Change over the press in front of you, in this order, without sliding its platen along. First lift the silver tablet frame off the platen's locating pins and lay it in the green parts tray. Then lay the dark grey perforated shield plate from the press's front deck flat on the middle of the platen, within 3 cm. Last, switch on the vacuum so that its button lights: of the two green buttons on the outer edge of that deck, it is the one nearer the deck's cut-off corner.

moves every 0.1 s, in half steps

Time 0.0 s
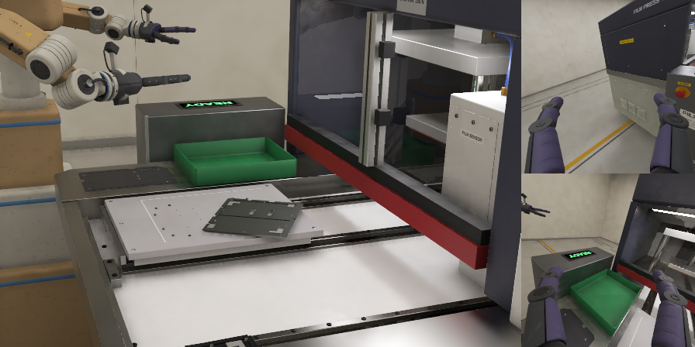C518 R448577647555507583583482447126t500426646i500574647e364537610 L438579855597507476475514404126t500575646i500426647e318559853

R498496500 L498498500
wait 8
R498498500t500501500i500499500
R507498493500504502500t500512500i500488500
R518496485499510504500
R533494475497518510500t500510499i500490499
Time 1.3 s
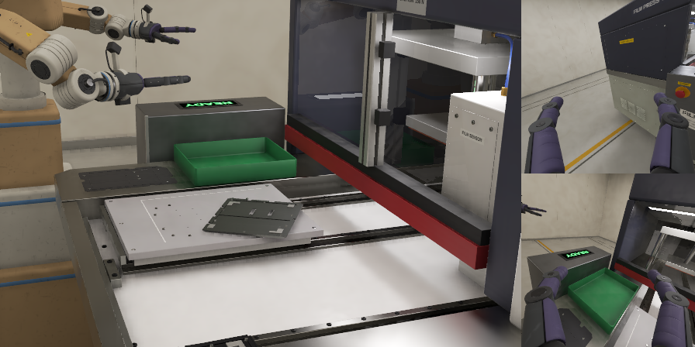C518 R451577645558508581581483444112t500435647i500564647e364538611 L438579855597507476475514404126t500575646i500426647e318559853

R548492465498524514500t500507499i500490499
R557492458498528514500t500506500i500489500
R561492456498532516500t500506500i500488500
R563492455498532516500t500506500i500489500
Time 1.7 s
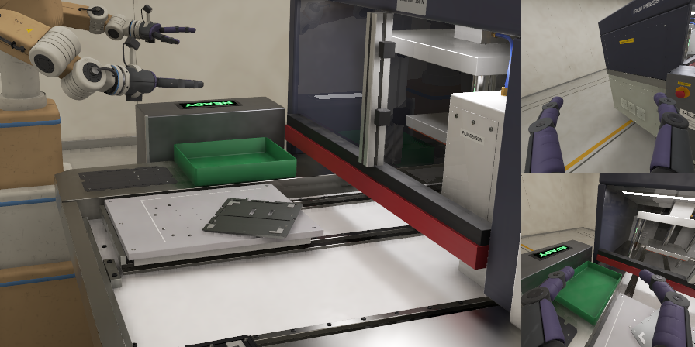C518 R463577636571517568570491429091t500444646i500552647e365540612 L438579855597507476475514404126t500575646i500426647e318559853

R564490453498532516500t500507500i500495500
R564490453496534519500t500508500i500496500
R564492453496534519500t500508500
R565490455496534517500t500504500i500486499
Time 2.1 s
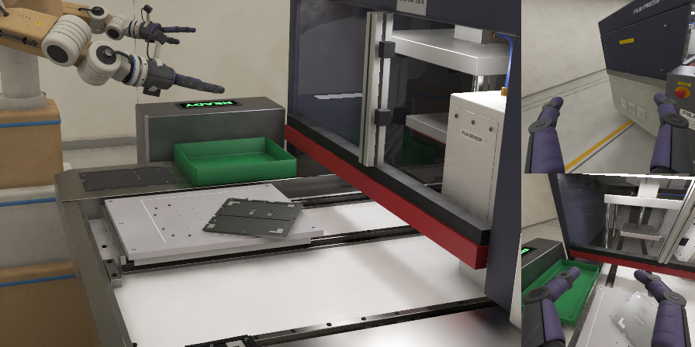C518 R478576625582528549552498415076t500453646i500545647e370542613 L438579855597507476475514404126t500575646i500426647e318559853

R565490455496532517500t500499500i500499500
R565490455496532519500t500501500
R565492457496532519500t500511499i500487498
R567492455496534519500t500502500i500503500e556480497
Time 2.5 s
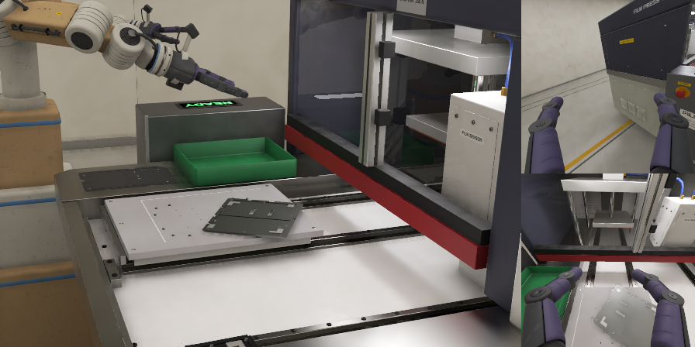C518 R493575614587540529531502405066t500457646i500540646e380540613 L438579855597507476475514404126t500575646i500426647e318559853

R567490455496534517500i500504500e562474498
R567488457496534517500
R567488457496532519500
R565490457496532519500
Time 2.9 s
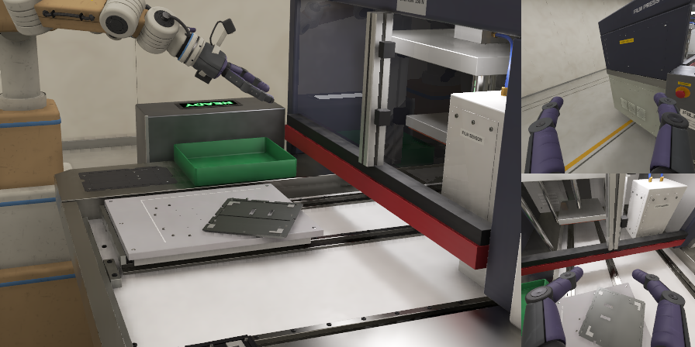C518 R508574604585552508507504400071t500456646i500543646e395534613 L438579855597507476475514404126t500575646i500426647e318559853

R559490456496530517500
R555488456496530515500
R551488461496528515500
R541490472497520510500
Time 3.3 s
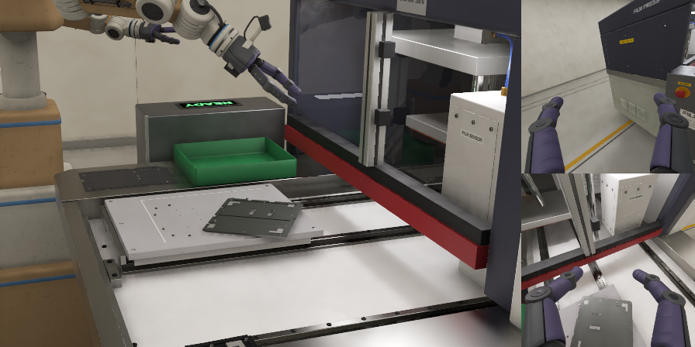C518 R521573593578561489485502401071t500456646i500544646e414527621 L438579855597507476475514404126t500575646i500426647e318559853

R528490484497514508500
R513494494497508506500
R502494500
hold
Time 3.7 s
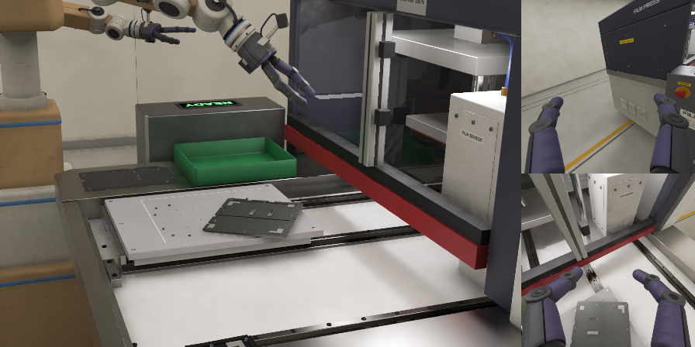C518 R525573591575564484478500402071t500456646i500544646e423522628 L438579855597507476475514404126t500575646i500426647e318559853

hold
hold
hold
R496496503
R496502503e505512505 L496504501
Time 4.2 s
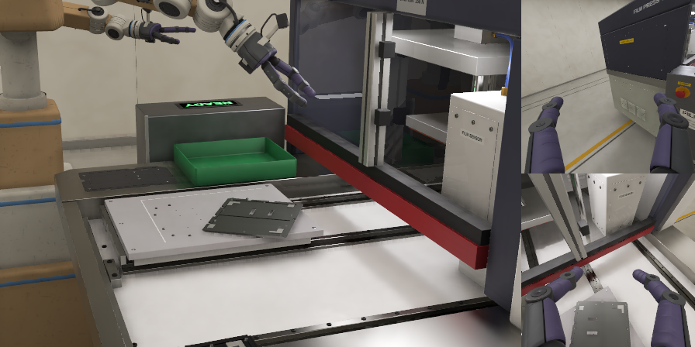C518 R525573591575564483478500402071t500456646i500544646e423522628 L438579855597507476475514404126t500575646i500426647e318559853

R496512503e501524504 L496514501e505522493
R496522503e500534502 L496524503e507534491
R496530503e500542502 L498532502e505542493
R496540503e501548504 L498542500e507548493
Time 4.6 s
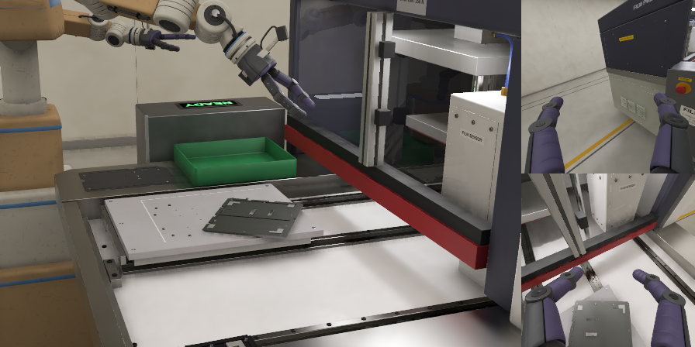C518 R525580591575564483478500402071t500456646i500544646e423529628 L438586855597507476475514404126t500575646i500426647e318566851

R496546503e503550506 L496548501e507548493
R496546501e503546506 L496548501e507546493
R494542503e503546504 L498544500e507546495
R496536503e500546502 L498538502e506542497
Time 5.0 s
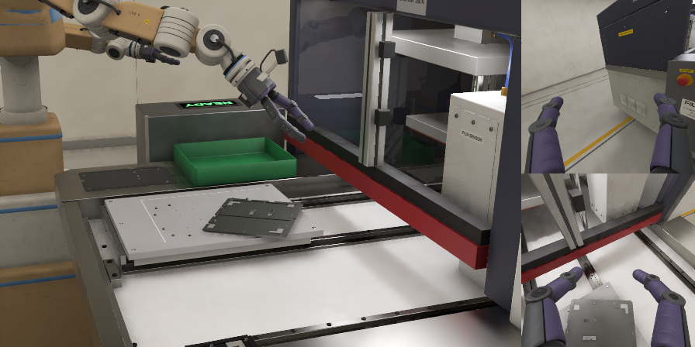C518 R525590591575564483478500402071t500456646i500544646e423539629 L438597855597507476475514404126t500575646i500426647e319576850

R496536503e503546504 L496538503e504542497
R496536503e503544504 L496538501e504542497
R496534501e502542502 L498538500e504540497
R496534501e500544502 L498536500e504542499
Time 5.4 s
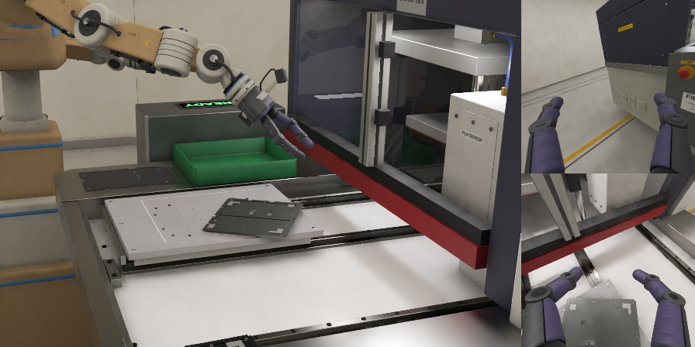C518 R525599591575564483478500402071t500456646i500544646e423549629 L438606855597507476475514404126t500575646i500426647e319586849

R496536503e500546502 L498538502e504544497
R496538503e502546502 L496540503e506544497
R496538503e500546502 L498538500e504544497
R496534503e500546502 L498538500e504542497
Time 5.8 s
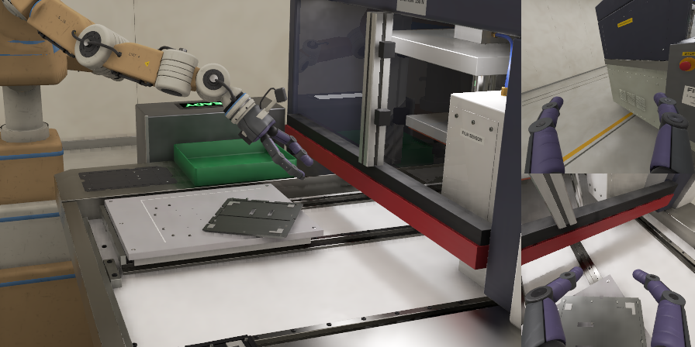C518 R525608591575564483478500402071t500456646i500544646e423559629 L438615855597507476475514404126t500575646i500426647e319595849

R496536501e503546504 L498540500e504544497
R496536503e503546504 L498538500e504544497
R496536503e500546502 L498536500e504544497
R496536503e502546502 L496538501e504544497
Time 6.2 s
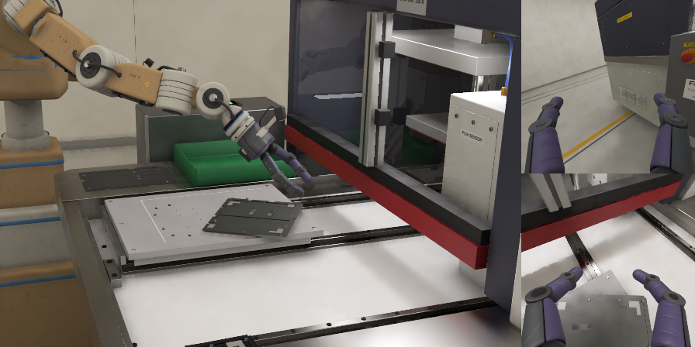C518 R525617591575564483478500402071t500456646i500544646e423570629 L438624855597507476475514404126t500575646i500426647e320605848

R496538503e503548504 L496540501e504544497
R496536503e503548504 L498538502e504544499
R496536501e503548504 L498538502e506544497
R496534501e503546504 L498536500e506544497
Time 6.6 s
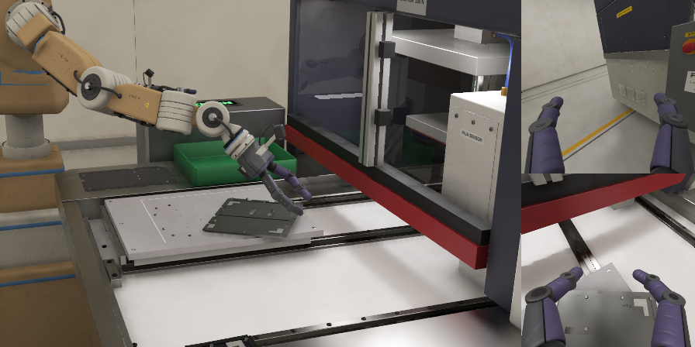C518 R525626591575564483478500402071t500456646i500544646e423580629 L438633855597507476475514404126t500575646i500426647e320614847

R496528503e503548504 L498530500e504544497
R496516503e503542504 L498518500e502538500
R496506503e503524504 L498508500e502522500
Re503506504 Le504506499
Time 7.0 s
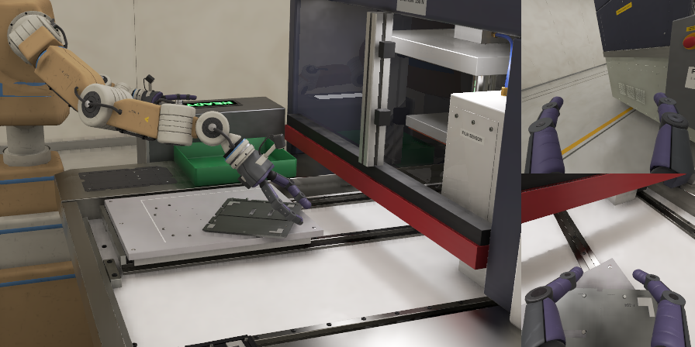C518 R525630591575564483478500402071t500456646i500544646e422589630 L438636855597507476475514404126t500575646i500426647e320622847

hold
hold
hold
hold
R498500500
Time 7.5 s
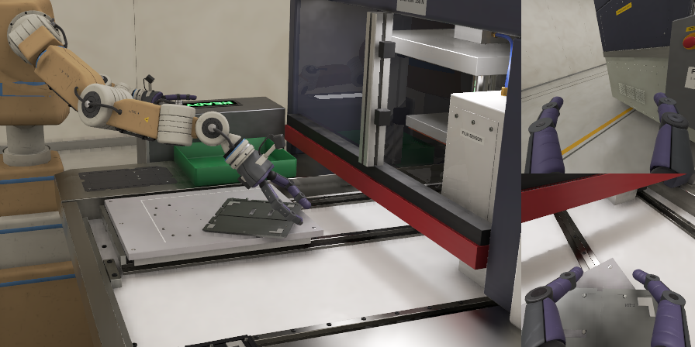C518 R525630591575564483478500402071t500456646i500544646e422589630 L438637855597507476475514404126t500575646i500426647e320622847

R498504502
R499506504502500500500
R499506504
R498506502
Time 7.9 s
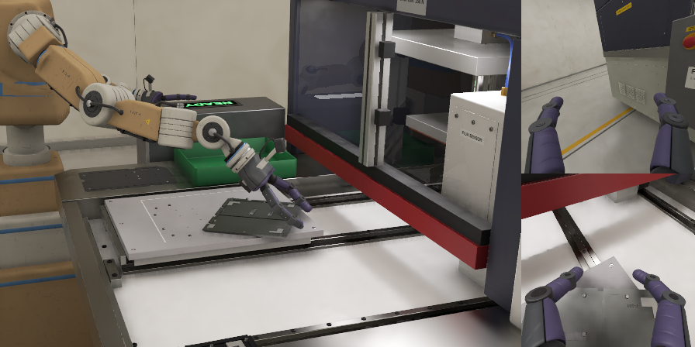C518 R526632591575564484478501402071t500456646i500544646e423588630 L438637855597507476475514404126t500575646i500426647e320622847

R496508503
R496508503
R498508502
R498506502
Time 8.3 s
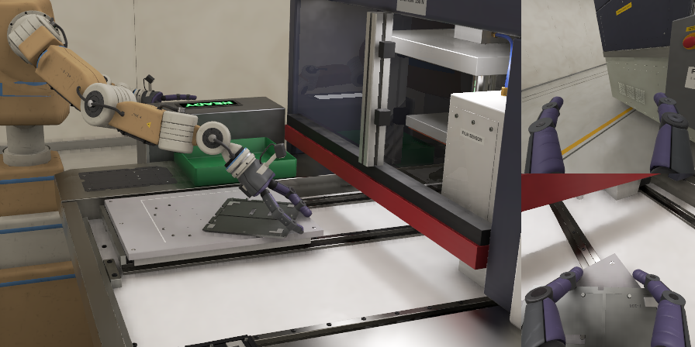C518 R526635591575564484478501402071t500455646i500544646e424588631 L438637855597507476475514404126t500575646i500426647e320622847

R496506503
R496496503
hold
Rt500501500
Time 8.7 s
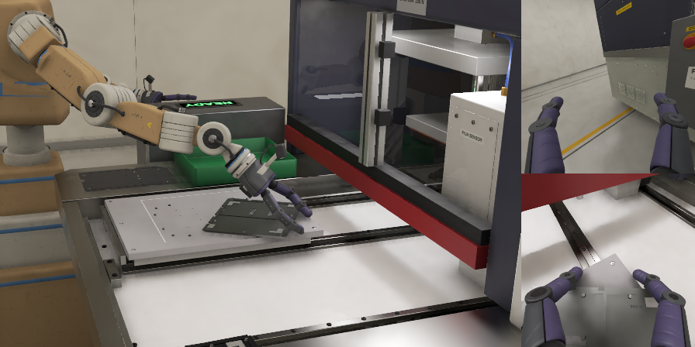C518 R526635591575564484478501402072t500455646i500544646e424588631 L438637855597507476475514404126t500575646i500426647e320622847

hold
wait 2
R486494502
R476492503498498500500
R468492502
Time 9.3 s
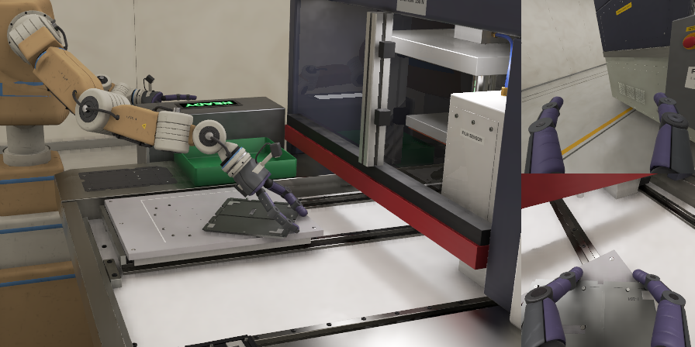C518 R523634592575564484479500402071t500455646i500544646e421591630 L438637855597507476475514404126t500575646i500426647e320622847

R464494501500500502500
R460496499501504504500
R461496497501506506500
R461498495503510506500
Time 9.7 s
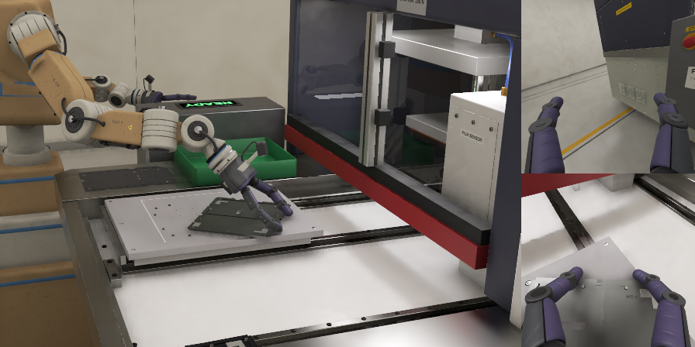C518 R515634591572567481475500403071t500455646i500544646e414597627 L438637855597507476475514404126t500575646i500426647e320622847

R461496493503514504500
R460496491501516504500
R465496493501516504500
R465496495501516504500
